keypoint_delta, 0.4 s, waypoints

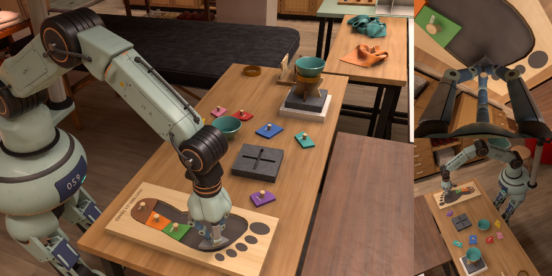R -32 666 547, 1 100 0, 97 -1 -25, 6, tips 0 -10 146, 10 5 146, -10 5 146. Base. Camera 1570, -4 58 81, 100 7 0

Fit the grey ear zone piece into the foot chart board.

R499503501508499497496499500t500514492i480490487m520489487
